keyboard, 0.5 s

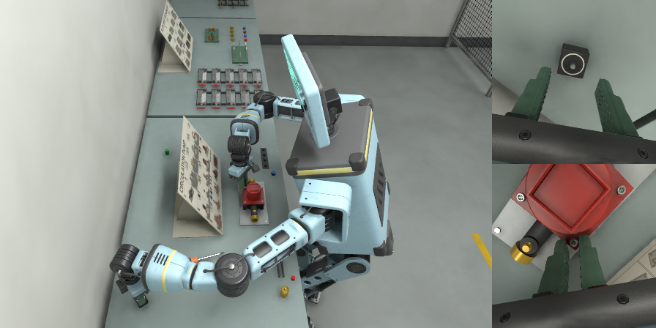R 42 1189 1073, 13 98 -11, -54 -2 -84, 13. L -300 1196 590, 1 100 0, 61 -1 -79, 50. Base. Camera 1260, 3 70 71, 100 -4 0

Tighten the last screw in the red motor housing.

R> d2 s1 k4 q30 j4
